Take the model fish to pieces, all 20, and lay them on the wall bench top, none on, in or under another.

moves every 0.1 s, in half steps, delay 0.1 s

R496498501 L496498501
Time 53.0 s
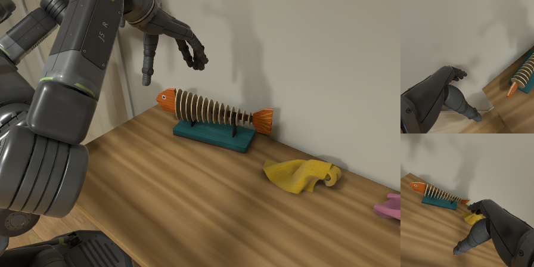C536 R484567402500600500574500567096t515488623i521606624m504606625r487607622l472604602e450563322 L454567495501600499425500434096t515512623i521394624m504394625r487393622l472396602e384562521

B499498501
B497492503
B494483506
R500498494 B491475509
B488467511
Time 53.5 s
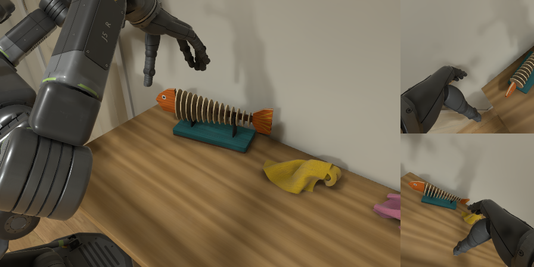C536 R486567399500600499573501568096t515488623i521606624m504606625r487607622l472604602e454563317 L454567491501600499426500433096t515512623i521394624m504394625r487393622l472396602e385562515

B485460514
B483454516
L499498498 B482449518
B481445519
B479442521
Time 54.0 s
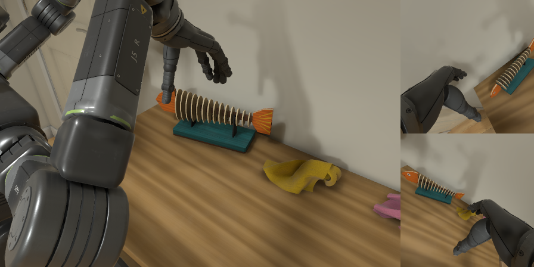C536 R498567381500600500569500573096t515488623i521606624m504606625r487607622l472604602e470563298 L460567471501600499430500428096t515512623i521394624m504394625r487393622l472396602e389562491

B478440521
B478438522
B479439522
B479441521
B480444519
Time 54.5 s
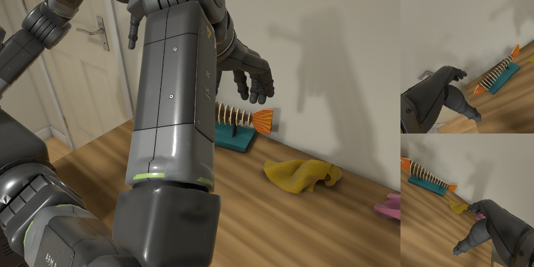C536 R514567359500600500563500578096t515488623i521606624m504606625r487607622l472604602e492563276 L469567446501600500436500423096t515512623i521394624m504394625r487393622l472396602e396562461

B481448518
B483453517
B485459515
B487465512
B490472509
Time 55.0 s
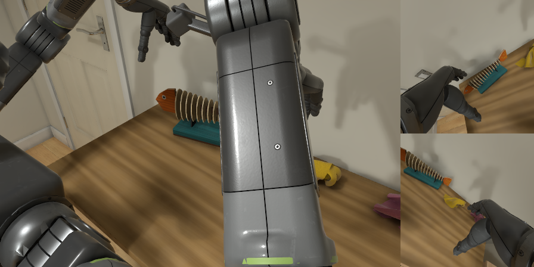C536 R527567345500600500558500582096t515488623i521606624m504606625r487607622l472604602e510562260 L477567429501600500441500419096t515512623i521394624m504394625r487393622l472396602e403562440

B493481507
B496489504
hold
hold
hold
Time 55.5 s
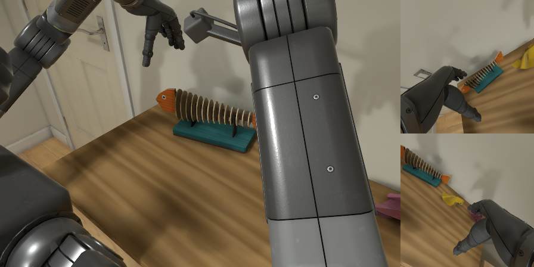C536 R529567342500600500557500582096t515488623i521606624m504606625r487607622l472604602e515562256 L479567426501600499442500418096t515512623i521394624m504394625r487393622l472396602e405562435

hold
hold
hold
hold
hold
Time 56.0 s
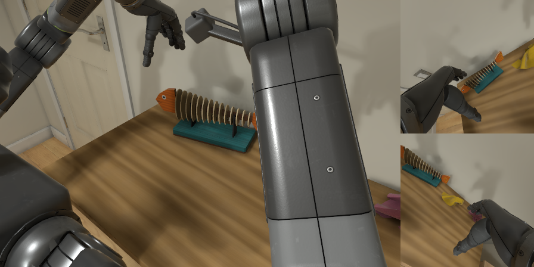C536 R530567342500600500557500582096t515488623i521606624m504606625r487607622l472604602e515563256 L479567425501600500442500418096t515512623i521394624m504394625r487393622l472396602e405562435

hold
Li499500500m500504500
Li498500500m500524497r500516501l500505502
Li496500500m501551480r500543492l502529507
Li495500500m502556456r502563465l506558492
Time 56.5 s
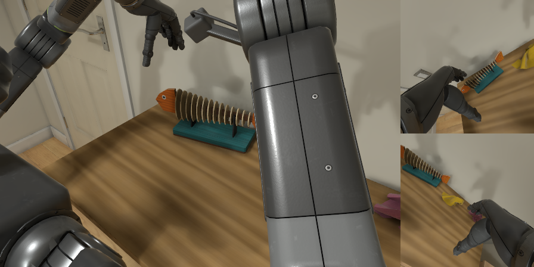C536 R530567342500600500557500582096t515488623i521606624m504606625r487607622l472604602e515563256 L479567425501600500442500418090t515512623i519394624m504420621r487411622l472404606e405562435

Lm502536456r503549448l507559464
Lm501513472r503524457l505535455
Lm501503491r501504479l502509465
Lm500501495l500500488
Lr500499495l501500495
